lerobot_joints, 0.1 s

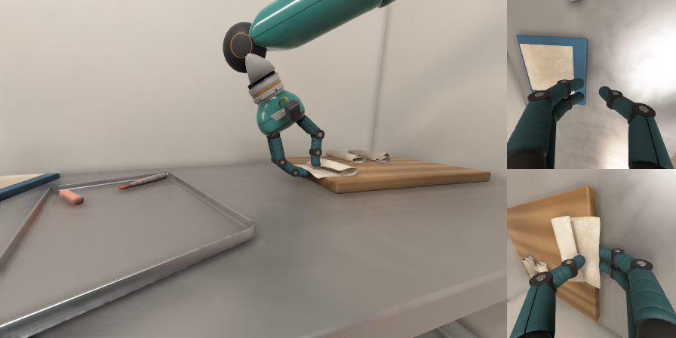R joints 132 56 -108 96 97 -97 -22, 521 -249 882, -5 -52 -85, 8 85 -52, 18, tips 0 -18 146, 12 17 147, -12 17 146. L joints 116 92 -79 113 97 -81 48, 507 308 935, 19 0 -98, -98 1 -19, 21, tips 0 20 145, 12 -19 146, -12 -18 147. Torso joints 379. Base. Head -18 12. Camera 183 -29 955, 93 -30 -21, -31 -95 0
{"right_j1.pos": 131.7, "right_j2.pos": 56.0, "right_j3.pos": -108.0, "right_j4.pos": 96.3, "right_j5.pos": 96.8, "right_j6.pos": -96.6, "right_j7.pos": -22.4, "right_grip.pos": 14, "right_thumb_x.pos": 0.0, "right_thumb_y.pos": -18.0, "right_thumb_z.pos": 145.6, "right_index_x.pos": 11.5, "right_index_y.pos": 16.8, "right_index_z.pos": 146.7, "right_middle_x.pos": -11.5, "right_middle_y.pos": 16.9, "right_middle_z.pos": 146.4, "left_j1.pos": 115.9, "left_j2.pos": 92.2, "left_j3.pos": -78.7, "left_j4.pos": 113.4, "left_j5.pos": 97.1, "left_j6.pos": -81.4, "left_j7.pos": 47.6, "left_grip.pos": 17, "left_thumb_x.pos": 0.0, "left_thumb_y.pos": 19.6, "left_thumb_z.pos": 145.3, "left_index_x.pos": 11.5, "left_index_y.pos": -18.7, "left_index_z.pos": 146.4, "left_middle_x.pos": -11.5, "left_middle_y.pos": -18.3, "left_middle_z.pos": 146.5, "t1.pos": 378.7, "forward.pos": 0.0, "left.pos": 0.0, "turn_left.pos": 0.0, "pan.pos": -17.9, "tilt.pos": 12.0}

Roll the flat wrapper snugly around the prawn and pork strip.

{"right_j1.pos": 131.9, "right_j2.pos": 57.3, "right_j3.pos": -107.6, "right_j4.pos": 97.0, "right_j5.pos": 96.8, "right_j6.pos": -96.0, "right_j7.pos": -22.7, "right_grip.pos": 15, "right_thumb_x.pos": 0.0, "right_thumb_y.pos": -18.3, "right_thumb_z.pos": 145.7, "right_index_x.pos": 11.5, "right_index_y.pos": 17.1, "right_index_z.pos": 146.8, "right_middle_x.pos": -11.5, "right_middle_y.pos": 17.3, "right_middle_z.pos": 146.5, "left_j1.pos": 115.9, "left_j2.pos": 92.2, "left_j3.pos": -78.7, "left_j4.pos": 113.4, "left_j5.pos": 97.0, "left_j6.pos": -81.4, "left_j7.pos": 47.6, "left_grip.pos": 17, "left_thumb_x.pos": 0.0, "left_thumb_y.pos": 19.7, "left_thumb_z.pos": 145.3, "left_index_x.pos": 11.5, "left_index_y.pos": -19.1, "left_index_z.pos": 146.3, "left_middle_x.pos": -11.5, "left_middle_y.pos": -18.4, "left_middle_z.pos": 146.5, "t1.pos": 378.7, "forward.pos": 0.1, "left.pos": -0.1, "turn_left.pos": 0.0, "pan.pos": -17.9, "tilt.pos": 12.0}
